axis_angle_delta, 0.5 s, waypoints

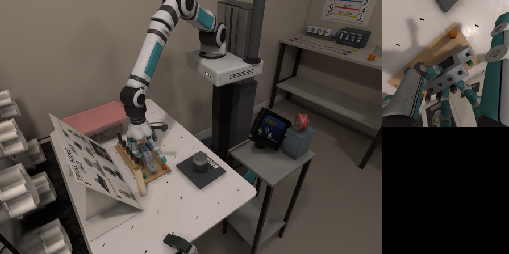R 588 329 95, 0 0 -100, 100 8 0, 32, tips 0 -23 148, 113 -37 129, 15 20 147, -14 20 147, -112 -37 129. Base. Camera 730 1063 743, -35 -72 -60, -89 46 -3

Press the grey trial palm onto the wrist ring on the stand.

position: 0.0 0.1 0.0; rotation: -0.47 0.34 -0.82 0.7; gripper: 1.3; thumb: 0.0 3.0 -2.1; index: -0.7 0.3 0.6; middle: -1.5 -2.2 -1.6; ring: 1.6 -2.2 -1.5; little: 0.7 0.2 0.6
base: 0.0 0.0 0.0
